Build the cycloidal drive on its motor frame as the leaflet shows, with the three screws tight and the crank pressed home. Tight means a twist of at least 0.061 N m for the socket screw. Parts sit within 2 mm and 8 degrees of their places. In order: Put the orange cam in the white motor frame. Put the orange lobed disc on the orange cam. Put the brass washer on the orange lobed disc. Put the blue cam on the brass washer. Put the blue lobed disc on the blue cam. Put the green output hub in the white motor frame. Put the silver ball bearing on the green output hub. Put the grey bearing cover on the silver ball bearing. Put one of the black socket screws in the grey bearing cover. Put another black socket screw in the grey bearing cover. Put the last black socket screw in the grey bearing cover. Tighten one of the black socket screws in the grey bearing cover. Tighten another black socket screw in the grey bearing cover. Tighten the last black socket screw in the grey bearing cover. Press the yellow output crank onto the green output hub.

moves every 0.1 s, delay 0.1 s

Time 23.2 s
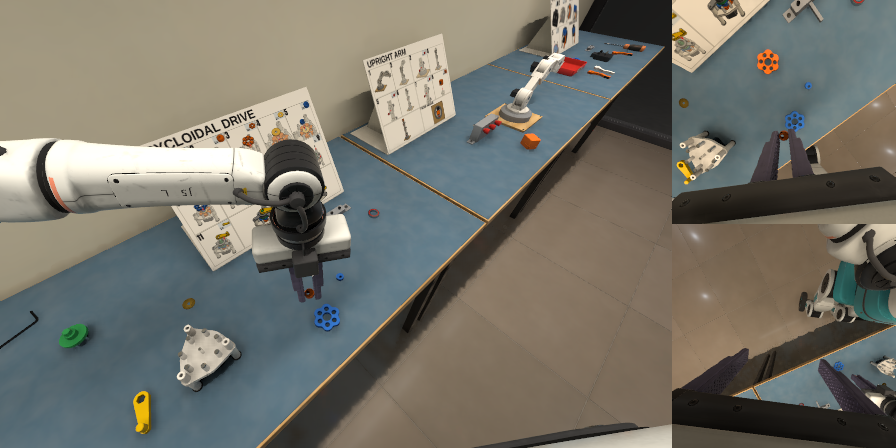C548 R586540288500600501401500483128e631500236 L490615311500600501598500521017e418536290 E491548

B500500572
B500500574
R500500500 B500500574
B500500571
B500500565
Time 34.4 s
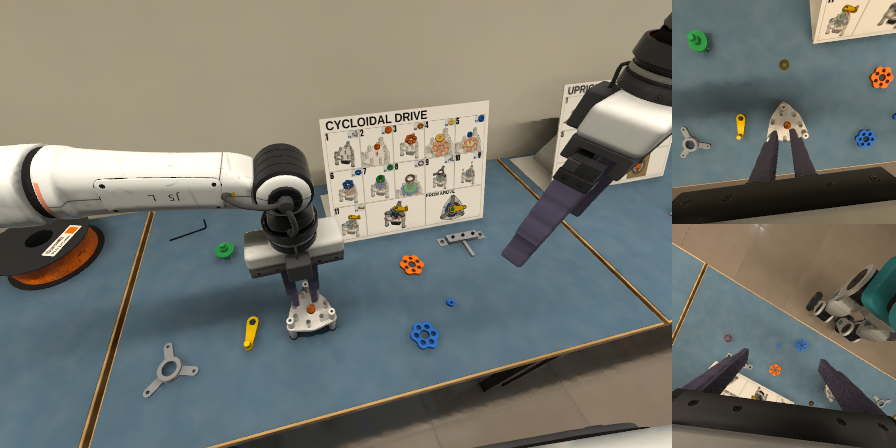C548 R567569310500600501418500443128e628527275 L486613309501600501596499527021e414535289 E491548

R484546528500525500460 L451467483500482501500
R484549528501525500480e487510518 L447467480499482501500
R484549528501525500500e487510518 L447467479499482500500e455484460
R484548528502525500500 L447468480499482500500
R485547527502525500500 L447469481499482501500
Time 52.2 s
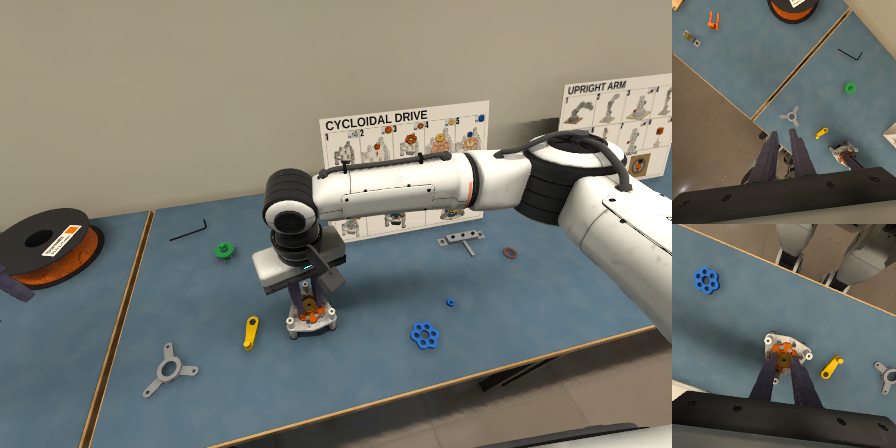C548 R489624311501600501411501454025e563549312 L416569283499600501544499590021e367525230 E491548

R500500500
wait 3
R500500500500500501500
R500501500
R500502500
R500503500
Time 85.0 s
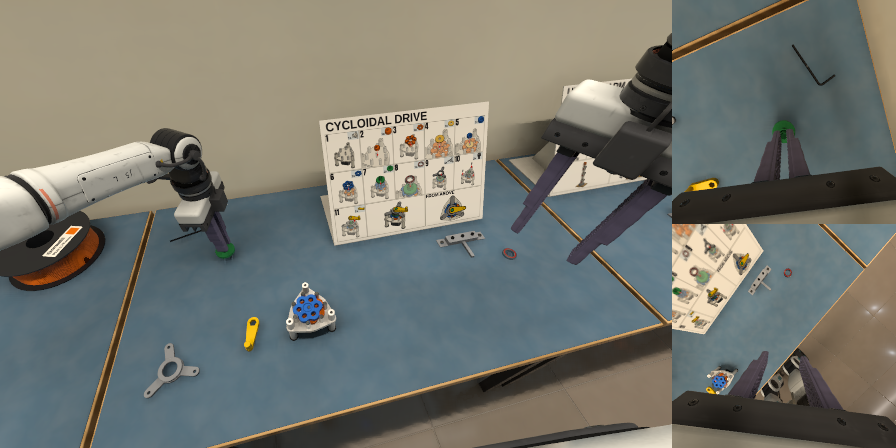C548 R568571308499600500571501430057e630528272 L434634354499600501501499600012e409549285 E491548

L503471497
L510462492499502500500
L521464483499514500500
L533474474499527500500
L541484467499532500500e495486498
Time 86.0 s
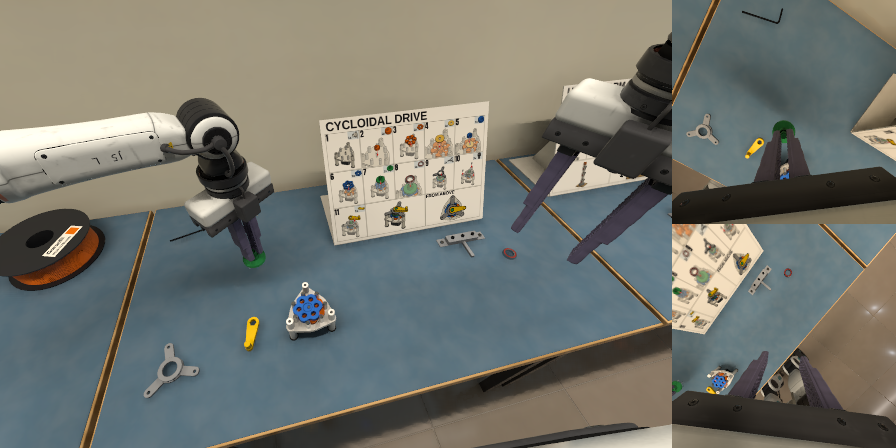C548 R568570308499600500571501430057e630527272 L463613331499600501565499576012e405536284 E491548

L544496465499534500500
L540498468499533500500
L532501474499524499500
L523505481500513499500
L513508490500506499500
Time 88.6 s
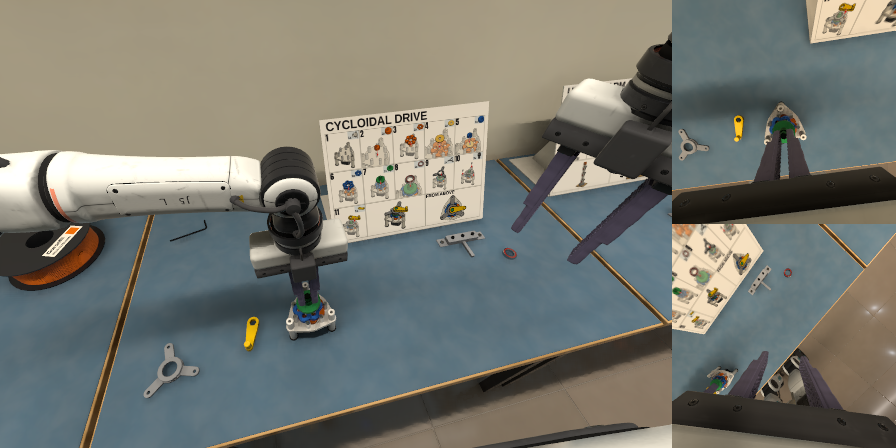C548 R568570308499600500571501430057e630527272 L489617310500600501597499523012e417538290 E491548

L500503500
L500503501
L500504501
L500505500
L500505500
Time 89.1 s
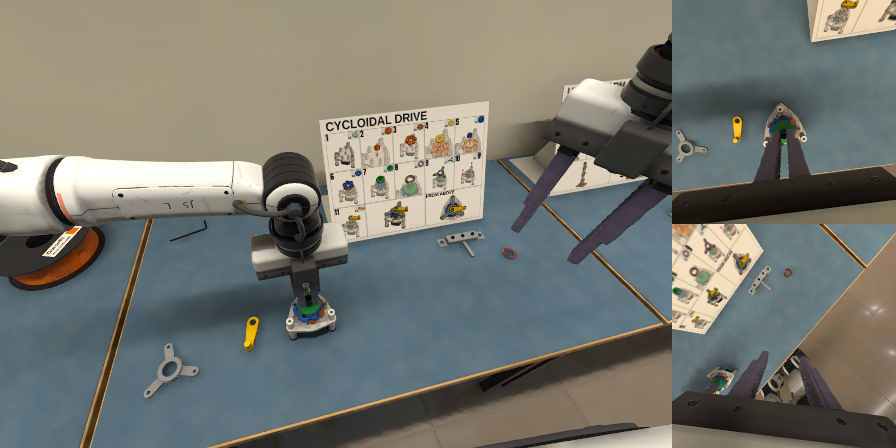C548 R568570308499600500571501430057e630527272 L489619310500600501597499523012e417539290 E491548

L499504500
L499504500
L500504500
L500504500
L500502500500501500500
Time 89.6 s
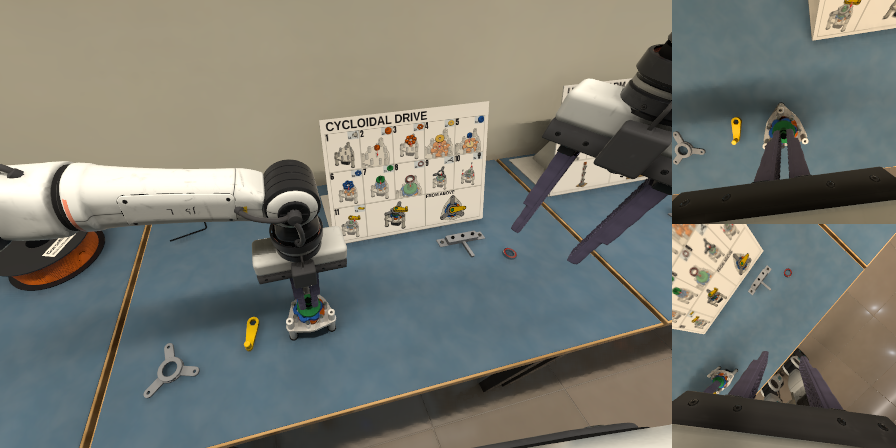C548 R568570308499600500571501430057e630527272 L489621310500600501597499523012e417541290 E491548

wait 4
L500500500
hold
R500500500
hold
L500500500500500500514
L500500500500500500506
hold
hold
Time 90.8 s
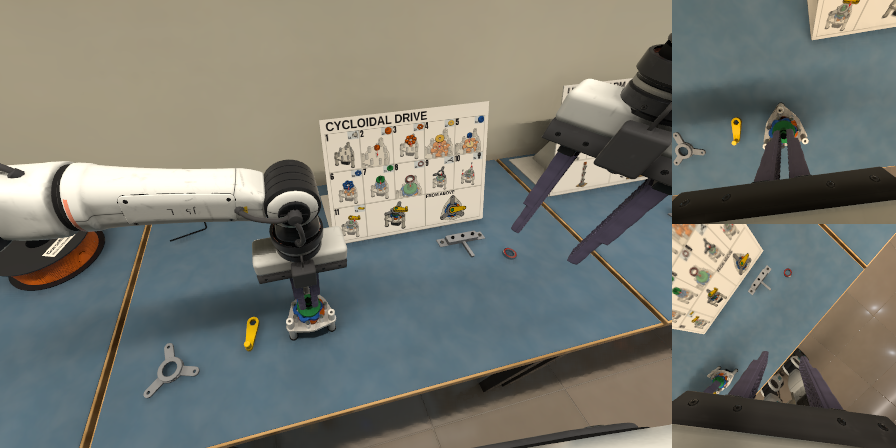C548 R568570308499600500571501430057e630527272 L489621310500600501597500522012e417541290 E491548

hold
hold
L500498500
L500493500
L500489500
L500488500
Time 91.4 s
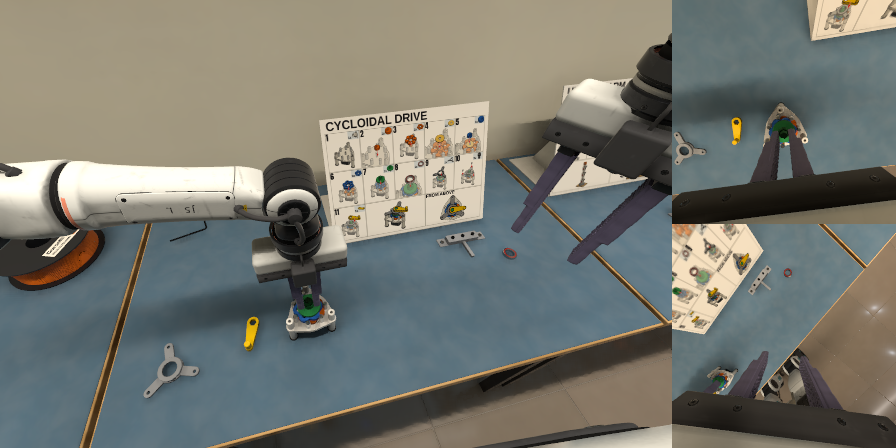C548 R568570308499600500571501430057e630527272 L489620310500600501597499522018e417540290 E491548

L500490500
L500494500
hold
hold
hold
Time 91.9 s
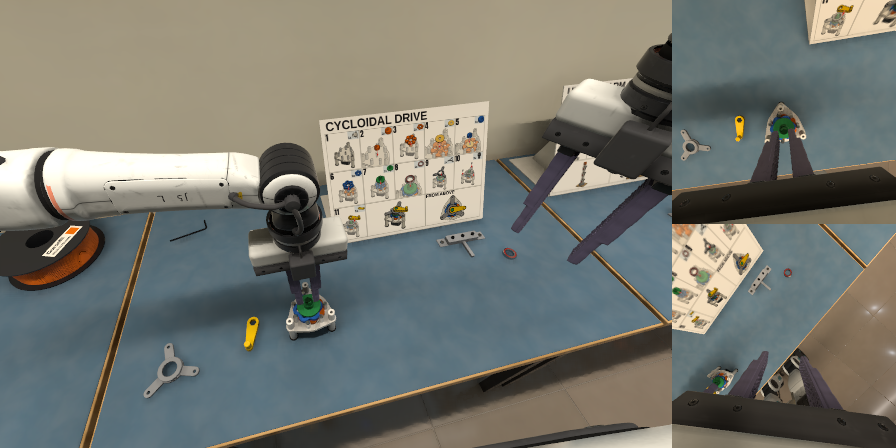C548 R568570308499600500571501430057e630527272 L489615310500600501597499522018e417538290 E491548

hold
R502495502500500500489 L499494499500499500500
R505493506500501500500 L496486498500498500500
R513507516500507500500 L482477494500494500500
R521526526500514499500 L467472489500489501500
R526538531500517499500 L457470485500484500500
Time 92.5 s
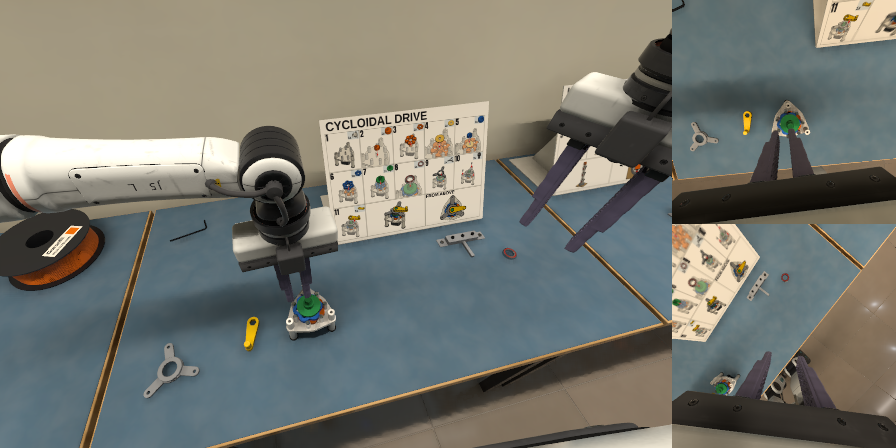C548 R572572313499600500566501425046e630527271 L483608308500600501596499529018e413535288 E491548

R528542532500517500500 L451469482500482500500
R529544532500517500500 L449469481499482500500
R529545532501517500500 L449471481499482501500
R529546533501516499500 L448472481499482501500
R530547534501516499500 L448473480499482501500e461489454
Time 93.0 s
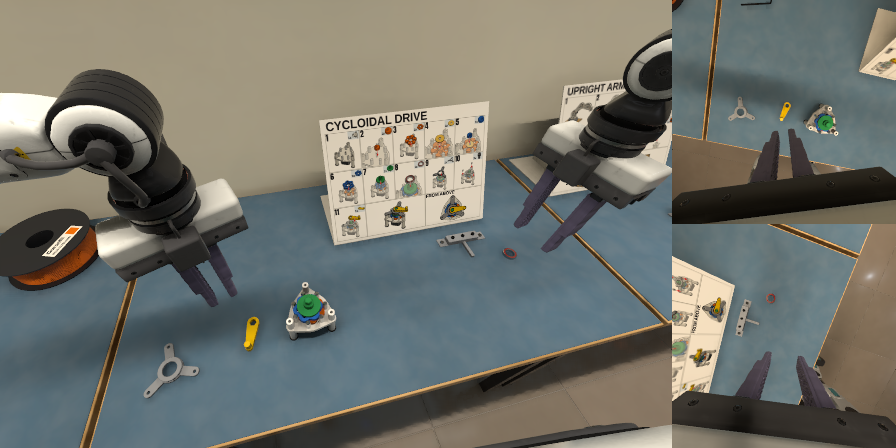C548 R588595330499600499539499408046e632533270 L457592299500600502581499558018e389527272 E491548

R529547535501516500500 L447473480499482500500e467490451
R528547535502517500500e492507515 L447472481499482500500
R527547533502517499500 L448472480499482501500
R527546530501517499500 L451473480499483501500
R522542523501512499500 L458476483499486501500
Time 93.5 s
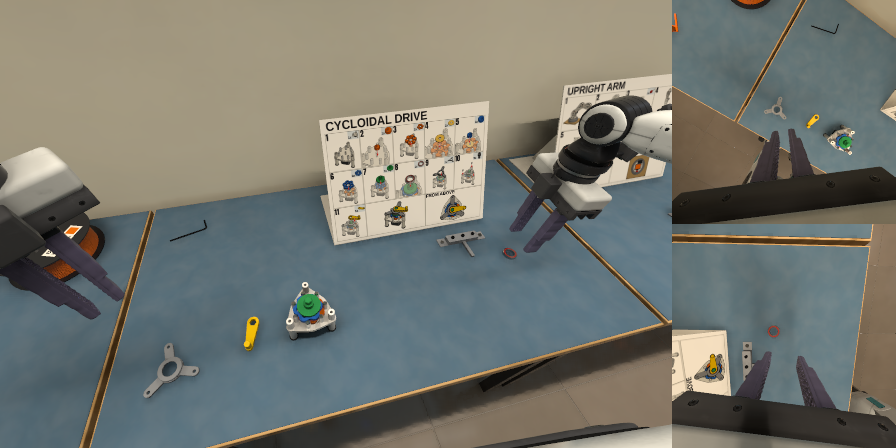C548 R601618347499600499512499401046e627538278 L432578289500600502560499580018e372524245 E491548

R515534517502507499500 L466481487499489501500
R508524509 L477488491499493501500
R503516504 L487494494499495501500
R500508501501500500500 L494497497
R500503500
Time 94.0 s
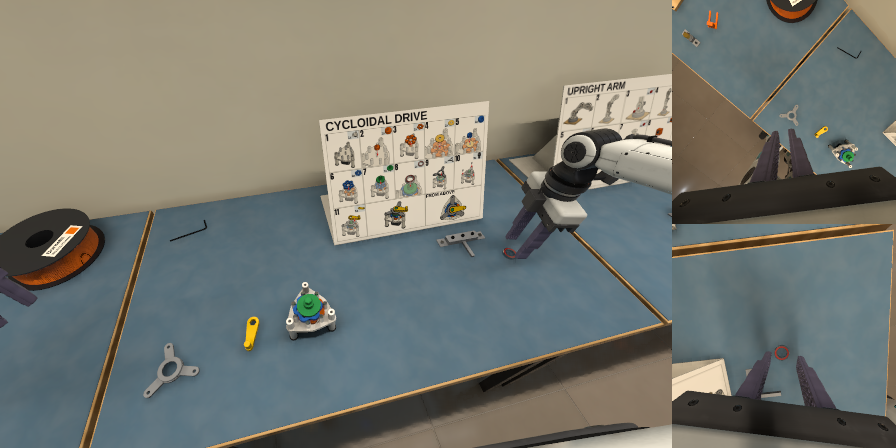C548 R609634354499600500499500400046e622544284 L417569283499600501545499589018e367525230 E491548

hold
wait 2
R500504501
R501509502
R501514502
R501516502
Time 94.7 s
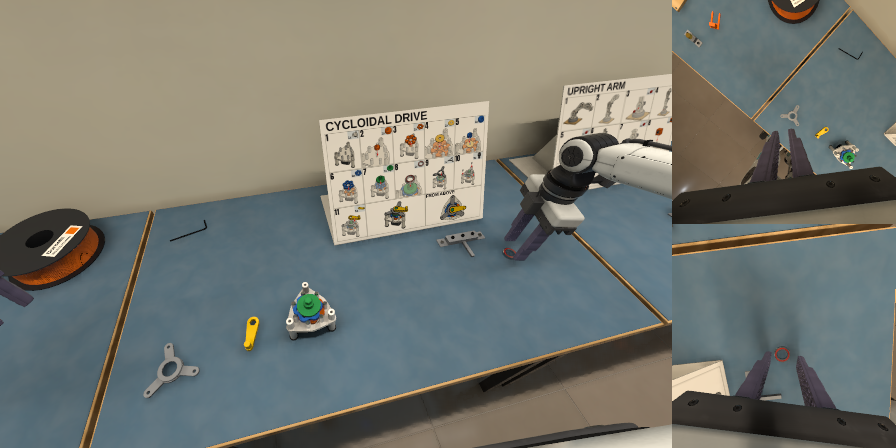C548 R609637355499600500499500400046e622545284 L416569283499600501544500590018e367525230 E491548

R501514502
R500509502
hold
hold
hold
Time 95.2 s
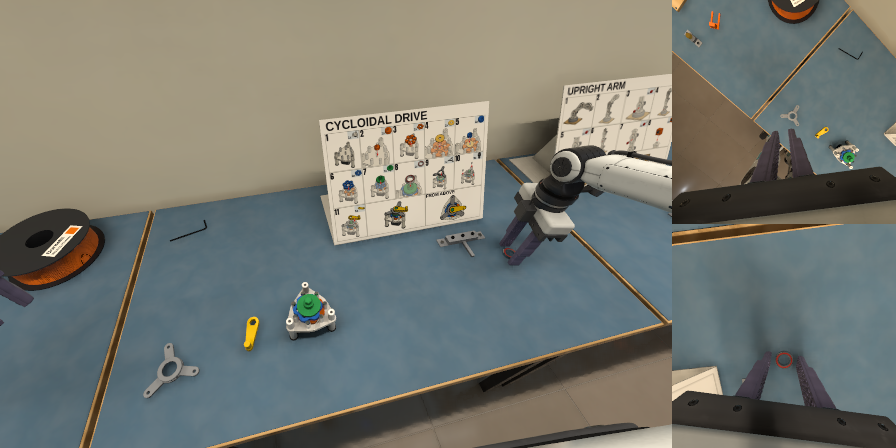C548 R609643355499600500499500400046e620548286 L416569283499600501544500590018e367525230 E491548

hold
hold
R500500500500500500495
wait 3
R500500500500500500495
hold
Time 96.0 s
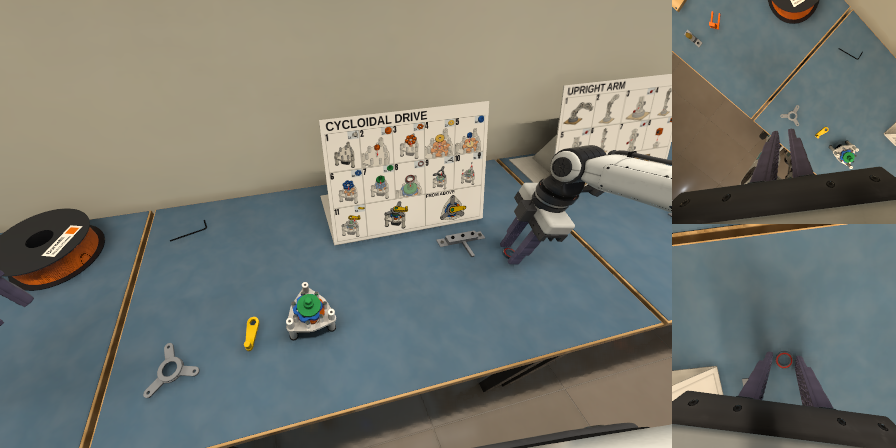C548 R609642355499600500499500400036e620548286 L416569283499600501544500590018e367525230 E491548

R500500500500500500495
hold
R500500500500500500495
hold
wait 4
R500492499
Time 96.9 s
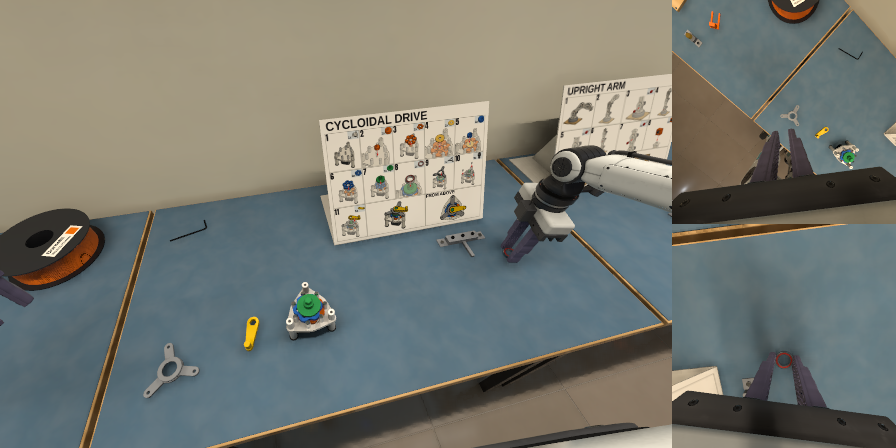C548 R609643355499600500499500400031e620548286 L416569283499600501544500590018e367525230 E491548

R497484498500499500500
R483476494500496500500e506487495
R466472489500491500500e506485496
R453476484499485500500
R445484480499482500500
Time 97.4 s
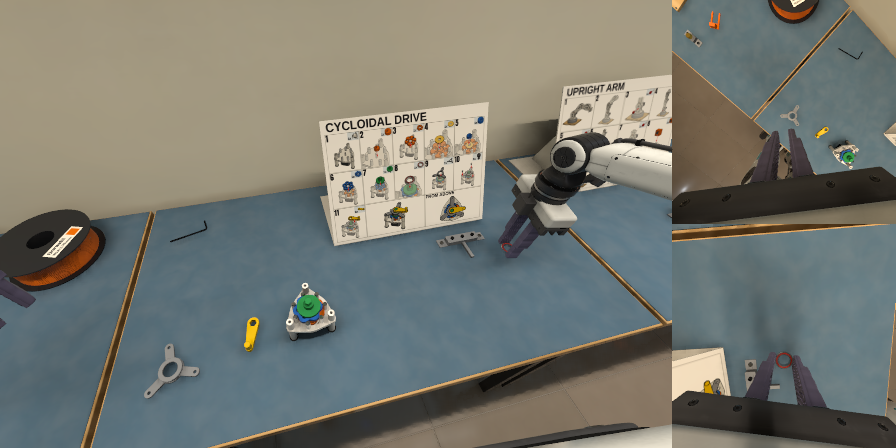C548 R602633353500600501506501400031e622543283 L416570283499600501544500590018e367526230 E491548

R442488479499481501500
R441490479499481501500
R441491479499481501500e488498514
R442492479499482500500e485497517
R441491478500482500500e481498520
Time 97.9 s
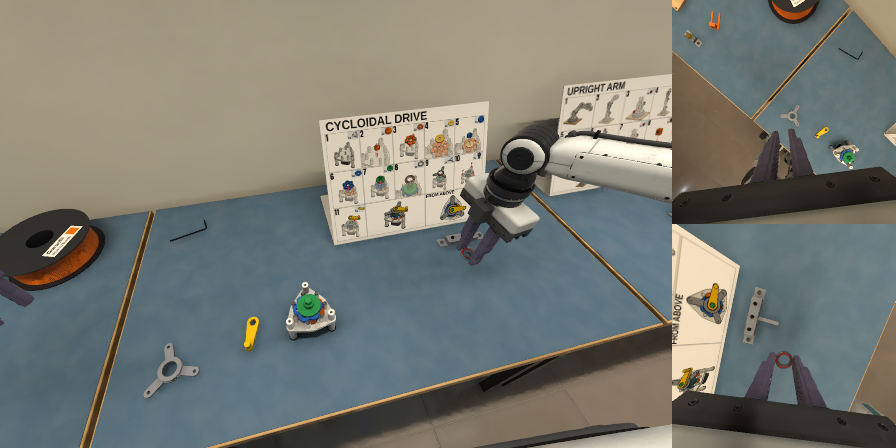C548 R571626342499600500540500408031e620542287 L416569283499600501544500590018e367525230 E491548

R440490477500481501500e477499522
R440489477499481501500
R441489477499482500500
R440490478500482500500
R439491479500481501500
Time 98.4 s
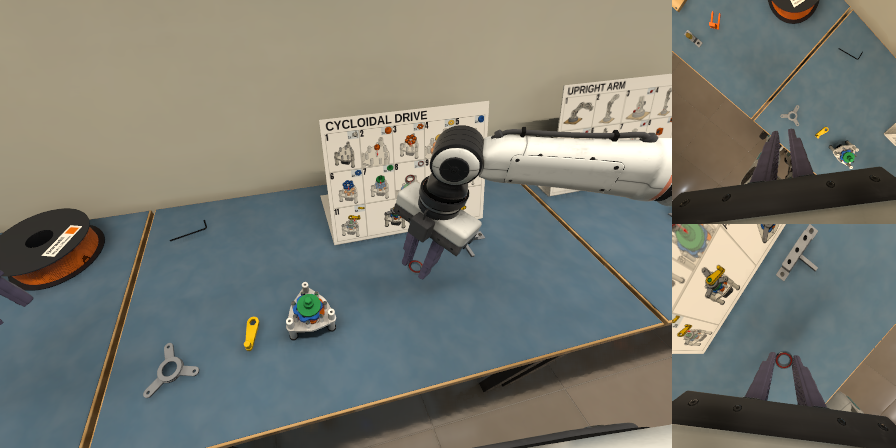C548 R538620329500600500569500428031e606541299 L416569283499600501544500590018e367525230 E491548

R439492478499481501500e453498523
R439492478499482501500e448496521
R441492479500481500500 Le500499499
R445492480500481500500
R454495483500485501500
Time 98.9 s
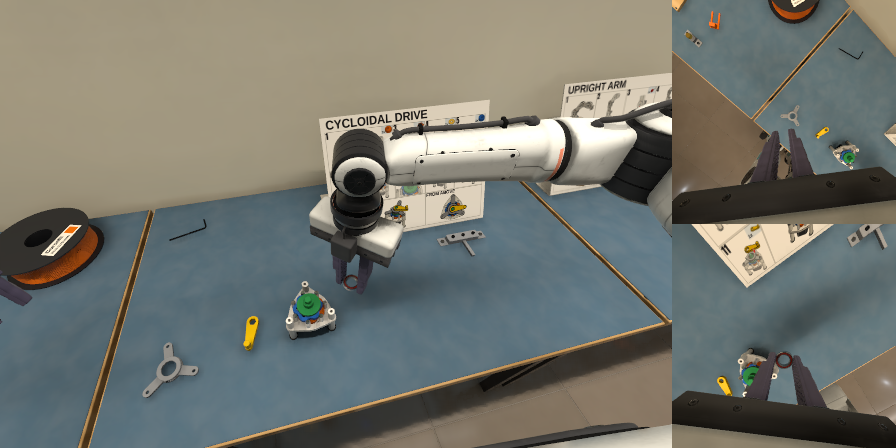C548 R505615317500600499590499457031e579539311 L416569283499600501544500590018e367525230 E491548

R464502486500489501500
R478506492
R491509497500498501500
R498507500
hold
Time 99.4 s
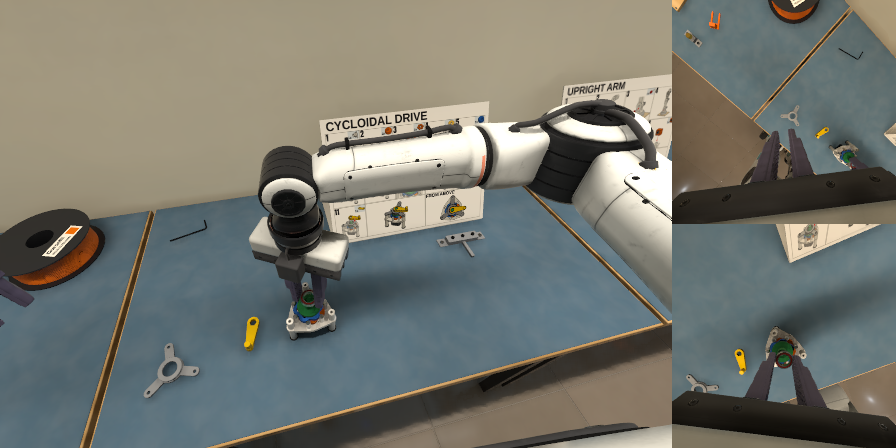C548 R489616311500600499596499473031e563541313 L416569283499600501544500590018e367525230 E491548

hold
hold
hold
R499502502
R499505504500501500500
R499507503
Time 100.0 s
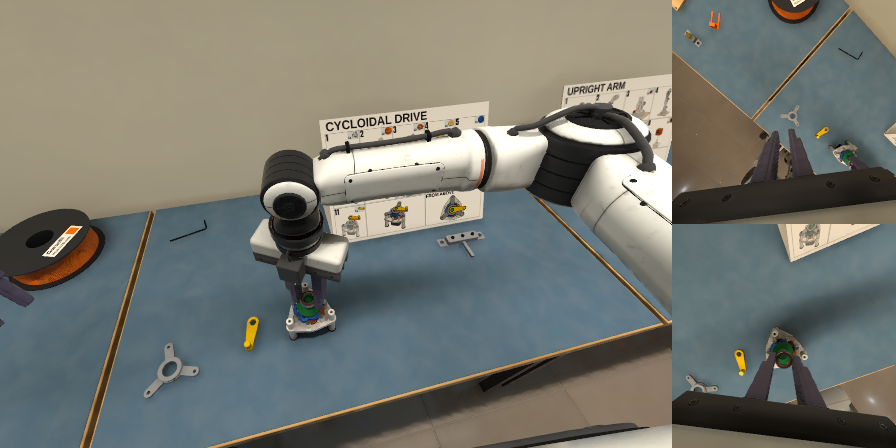C548 R488618311500600499596500473031e563542313 L416569283499600501544500590018e367525230 E491548

R499506502
R499504501
hold
hold
hold
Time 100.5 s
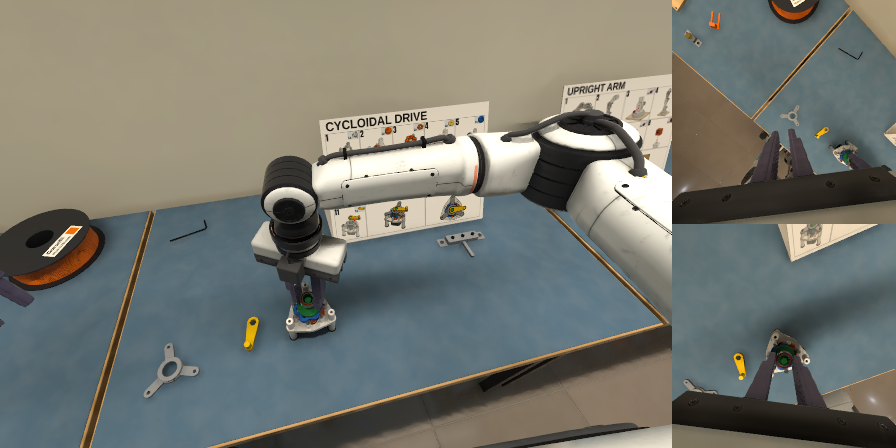C548 R488621312500600499596500473031e563543313 L416569283499600501544500590018e367525230 E491548

hold
R500500499
R500500498
R500501499
R500502500
R500503500
R500503500
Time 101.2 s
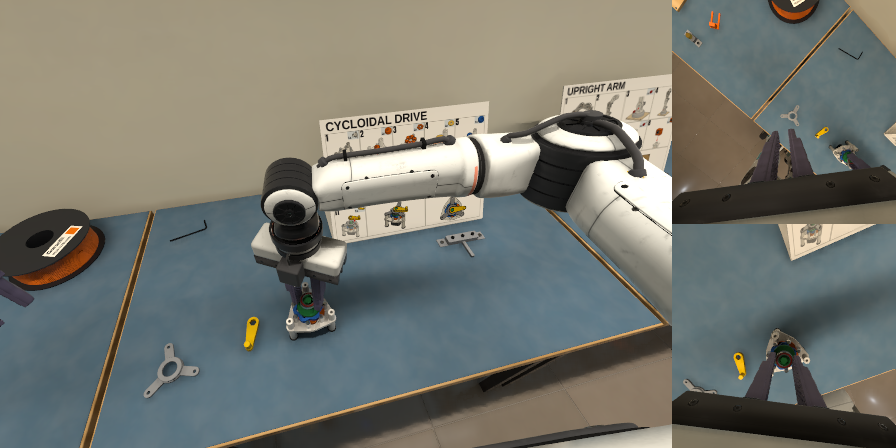C548 R488621312500600499596500472031e563544313 L416569283499600501544500590018e367525230 E491548

R500504500
R500504500
R500505500
R500505500
R500505499
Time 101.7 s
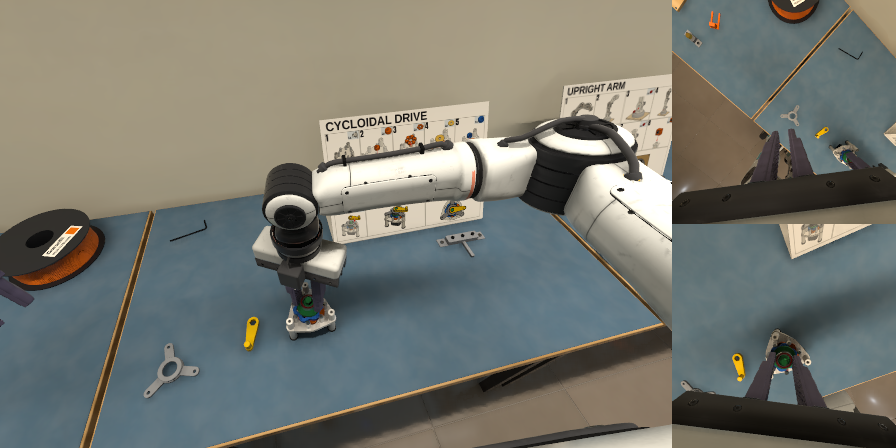C548 R488623312500600499596500473031e563545312 L416569283499600501544500590018e367525230 E491548

R500505499
R500504500
hold
R500500500
hold
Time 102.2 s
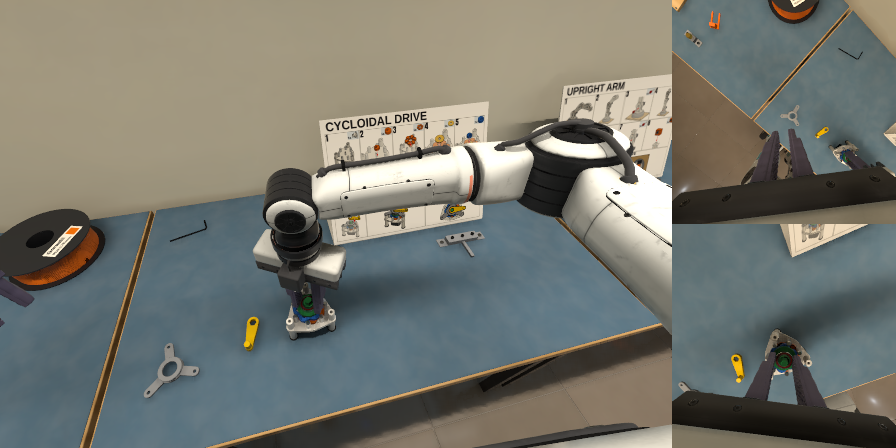C548 R488624312500600499596500473031e562546312 L416569283499600501544500590018e367525230 E491548

hold
hold
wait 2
R500500500500500500514
R500500500500500500504
hold
